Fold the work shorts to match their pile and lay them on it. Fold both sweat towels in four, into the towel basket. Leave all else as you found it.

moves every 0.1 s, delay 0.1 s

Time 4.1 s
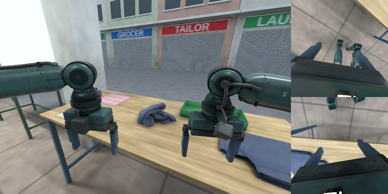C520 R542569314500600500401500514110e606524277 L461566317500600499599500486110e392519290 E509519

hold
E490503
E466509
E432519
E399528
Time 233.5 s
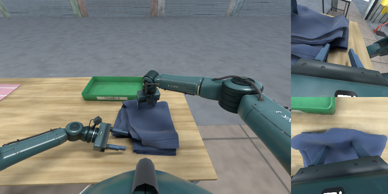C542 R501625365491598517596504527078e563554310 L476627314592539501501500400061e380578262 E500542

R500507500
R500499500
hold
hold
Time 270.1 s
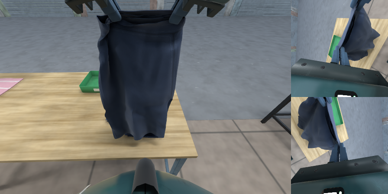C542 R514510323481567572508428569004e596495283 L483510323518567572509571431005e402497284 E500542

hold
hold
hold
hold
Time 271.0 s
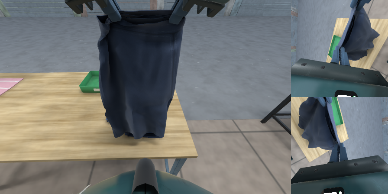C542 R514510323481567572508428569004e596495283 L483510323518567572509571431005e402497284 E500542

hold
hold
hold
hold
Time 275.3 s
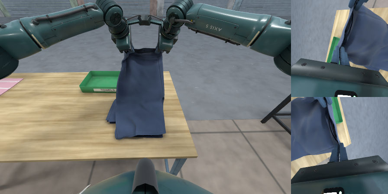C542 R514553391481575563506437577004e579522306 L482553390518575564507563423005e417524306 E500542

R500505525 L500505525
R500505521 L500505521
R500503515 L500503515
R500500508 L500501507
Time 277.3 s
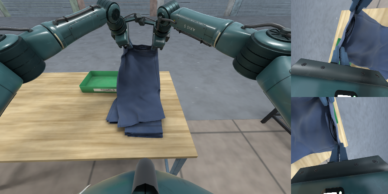C542 R510556407483575564505436577004e561525310 L478553407522574564509563423005e427527309 E500542

R490499508501501498500 L490492510500500498500
R492499507501501498500 L493493508501501498500
R495499505 L495495505
R497499503500500499500 L497497503
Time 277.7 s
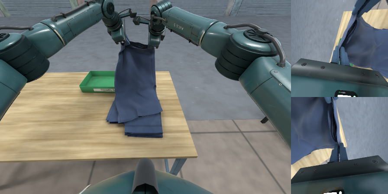C542 R506555410486575564504436576004e551526310 L474550410525573564509563423005e430527309 E500542

hold
hold
hold
hold
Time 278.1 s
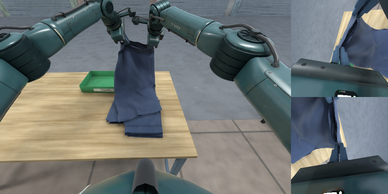C542 R505555410486576564504436577004e547526310 L474550411525573564510564423005e430527309 E500542

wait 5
R500499499 L500499499
R500496496 L500496496
R500492492 L499492493e490493497
R499488487501500500500 L498487488501499500500
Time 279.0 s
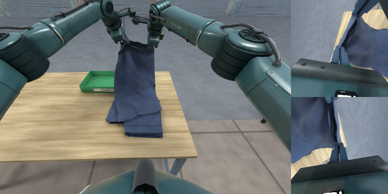C542 R505555410486575564504436577004e549525310 L474549410525573564509564423005e430527309 E500542

R499484484501500501500 L498484483
R499483482501500501500 L498484481502499501500
R499482482501500501500 L498483482
R499482482501500501500 L498483482501500501500
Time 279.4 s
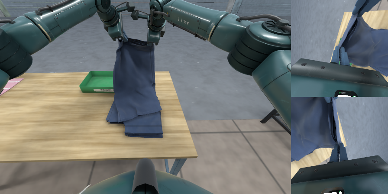C542 R505549404486574565505435575004e557521309 L473544404523572565510565425005e422524307 E500542

R499482482501499501500 L498483482501500501500
R499482482501499501500 L499483482
R499483482501500501500 L499483482502499501500
R499483482502500501500 L498483482
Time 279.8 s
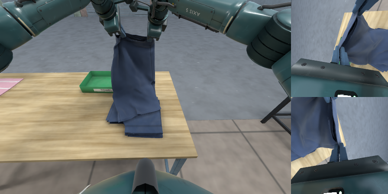C542 R504541396484573567505433574004e564517308 L472537397522571567510566426005e416520304 E500542

R498483482 L498483482501500501500e490489492
R499482482501500501500 L498483482501500501500e490488491
R498482482501500501500 L498483482502499501500
R499481483 L498483482
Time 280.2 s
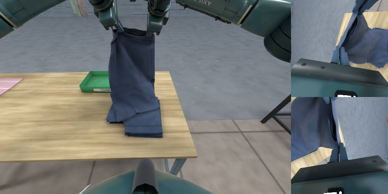C542 R504534389483571568506432573004e569513305 L472530389521570568509568427005e411516301 E500542

R499482482501500501500e508487493 L498483482501499501500
R499483482502500501500 L498484482501500502500
R498484481502500501500 L497484481502500501500
R498485481 L497485480
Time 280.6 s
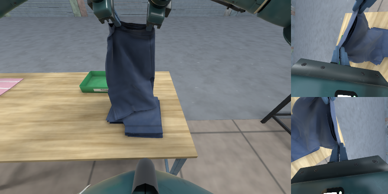C542 R503526381482569570507430571004e573508303 L471523381519569570509570429005e408512298 E500542

R498485480 L497486480
R498486480501500500500 L497487479501500501500
R498487479 L497487479
R497487479501500500500 L497487479
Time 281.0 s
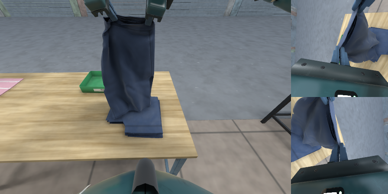C542 R502520373481568571508429570004e575504300 L470517373519568571509571430005e404510294 E500542

R497487479 L497486479501499500500
R498486479501500500500 L496487479
R498487479 L497488479501500500500e492492489
R498487479501500500500 L497488479
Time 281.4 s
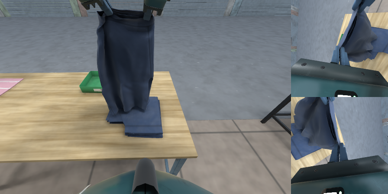C542 R501514364481567571508428569004e577500297 L468512364518567572509572431005e401508291 E500542

R498488479 L497488479501500500500
R498490478 L497490478
R498493477 L497492477
R499496476 L498496476
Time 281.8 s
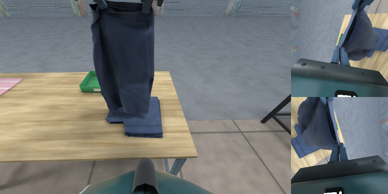C542 R500509355481567572507428569004e577497295 L467507355518566573509572432005e398505287 E500542

R500499475 L499499475
R501501475 L499501475
R501501475e505492492 L499501475
R501501475 L499501475499500500500
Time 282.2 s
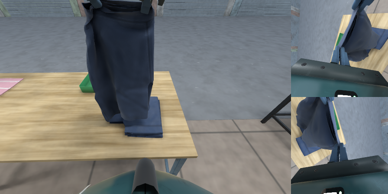C542 R499508345481567572508428569004e580495292 L467506345518566573509572432005e394504284 E500542

R501501475499501499500 L499501475
R501501475 L499501475e495495490
R501502476 L499501476
R501501480 L499501480
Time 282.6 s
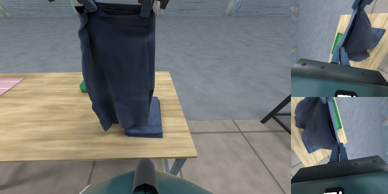C542 R499509334481567572508428569004e581492289 L467507334519567572509572431005e391503280 E500542

R501501486499500500500 L499500486499500501500
R500501493 L499500493
hold
hold
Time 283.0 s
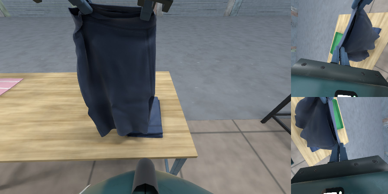C542 R499509328481568571508429570004e582491288 L467507328519568571508571430005e390502278 E500542

hold
hold
hold
hold
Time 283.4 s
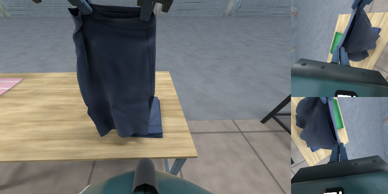C542 R499509328481568571508429570004e582491288 L467507327518568571508571430005e390502278 E500542

hold
hold
hold
hold
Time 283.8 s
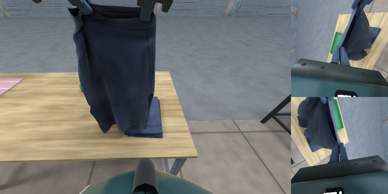C542 R499509328481568571508429570004e582491288 L467507327518568571508571430005e390502278 E500542

hold
R501505503 L499504503
R501511505 L500510506500499500500
R501518509 L500518510
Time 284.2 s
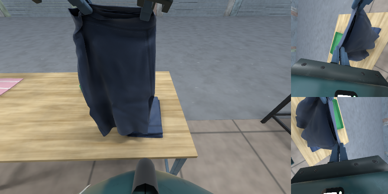C542 R499510328481568571508429570004e582491288 L467508328519568571508571430005e390503278 E500542

R502523512 L500523512
R502524514499499500500 L500524514499500500500
R503524515 L500523515
R503521517499500500500 L501520518
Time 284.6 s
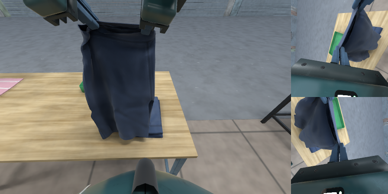C542 R499518332481568571507429570004e583495291 L467517332518568571509571430005e389507280 E500542

R503518520 L502518521499500501500
R504516523499500499500 L502516523e504506508
R505515524498500499500 L503515524499499500500e505504508
R505515525 L503514525499499500500e506505509
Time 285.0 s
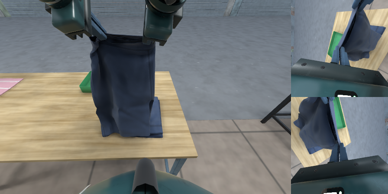C542 R500526340481569569507430571004e584500294 L468524340518570569508569428005e390511284 E500542

R504514525499500500500 L503515525499500500500e507507510
R504515525499500500500 L502515525499500501500e507507510
R504514525499500500500 L503515525499500501500e508506510
R504514525499500500500 L503514525499500500500
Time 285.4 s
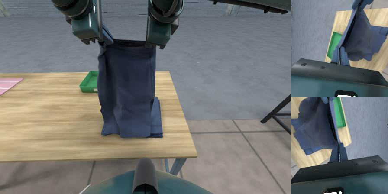C542 R502533350481571568507432573004e585505297 L470530350518571568508568427005e393513288 E500542

R505513525499500500500 L503514525499500500500
R505512525499500500500 L503512525499500500500
R505511525 L504512526
R505512526e496506505 L504511527
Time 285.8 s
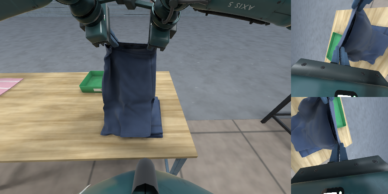C542 R504538360480572566507434575004e584510300 L471536360519572566508566425005e396516292 E500542

R505511527500500500500 L504512526499500501500
R505511527499500500500 L504511526
R505511526 L505512526
R505511526 L505511526500500500500
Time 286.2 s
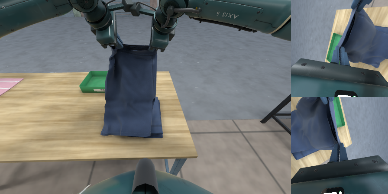C542 R506543371480573565507435576004e582513302 L473541371519574565508565424005e402518297 E500542

R505510527500500500500 L505511526
R505510527 L505511526500500500500
R505510526500500500500 L505511526499500500500
R505509526 L504509526e519501509
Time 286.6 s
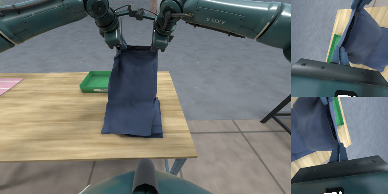C542 R508548382480574564507436576004e579517304 L475546382519574565508564424005e408521301 E500542

R505508526500500500500 L505508526
R505508526 L505507525
R505507526 L505508525
R505507527 L505507526
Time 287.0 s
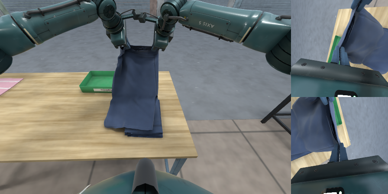C542 R510551393480575564507436577004e574521307 L477549393519575564508563423005e416522305 E500542

R505506526 L505507525
R504505521 L504505521
R503503515 L503503515
R501501507 L502501507
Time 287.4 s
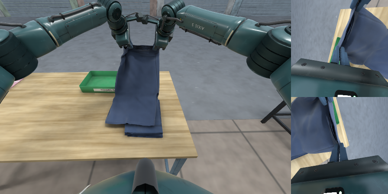C542 R512554403481575563507437577004e567524309 L479552403519575563508563423005e426525308 E500542

L501500502
hold
hold
hold
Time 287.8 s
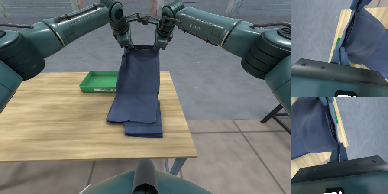C542 R512555405481575564507436577004e566525310 L480553405519575564508564423005e428526309 E500542

hold
hold
hold
hold
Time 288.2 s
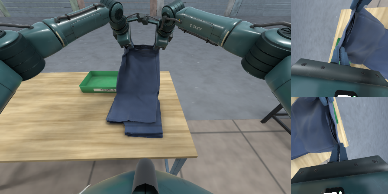C542 R512555405481575564507436577004e566525310 L480553405519575564508564423005e428526309 E500542

hold
R500500500 L500500499
R501503497 L500504497
R501507494 L500508494
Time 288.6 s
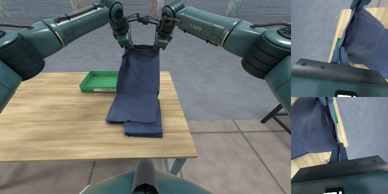C542 R512555405481575564507436577004e566525310 L480553405519575564508564423005e428526309 E500542

R501512490499500500500 L501513490499500500500
R501515487498499500500 L502516487498500500500
R501517485497499499500 L501518485497500501500
R501516484 L501517484
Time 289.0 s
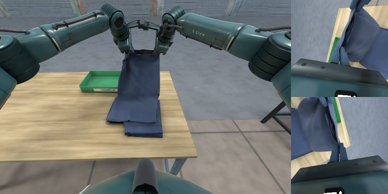C542 R513560400480576562506437578004e570526309 L480559400519576563508562422005e424528308 E500542

R501514482498500500500 L501515482498501500500e487500497
R501512481498500500500 L501513481498501500500e486500496
R502511480497500500500 L501512480498500500500
R501511480 L501513480497500500500
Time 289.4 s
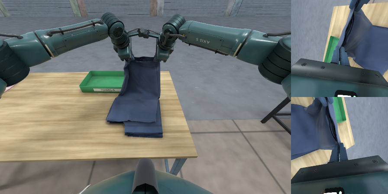C542 R513566393481577560506440579004e576527308 L481565393519577561507560421005e419529307 E500542

R501513481498500500500 L500513481
R501514482 L500514482
R500514483 L500515483
R500515483 L500516484499500500500
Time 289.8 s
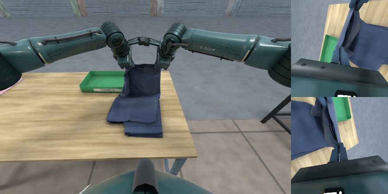C542 R513571385481579559506441581004e582528306 L481571385519578559507559419005e413531305 E500542

R501516483499499500500e509502497 L500517484
R501516484e508501497 L500516484
R500515484 L500516483
R500516483 L500516483
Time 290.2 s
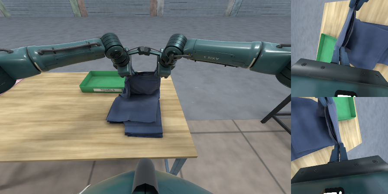C542 R513578378480579558505441581004e586529305 L481577378519579559507558419005e409533304 E500542

R500516483499500500500 L500517484499500500500
R501516483 L500516484
R501516484 L500516484e494502497
R501516483 L500516483499500500500
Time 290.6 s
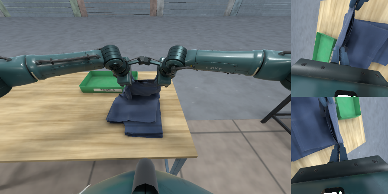C542 R513585371480579558505442581004e589532304 L481584371519579558507558419005e406536303 E500542

R501515483499500500500 L500515484
R501516483 L500517483
R500516484 L499517484
R501516484 L499516484
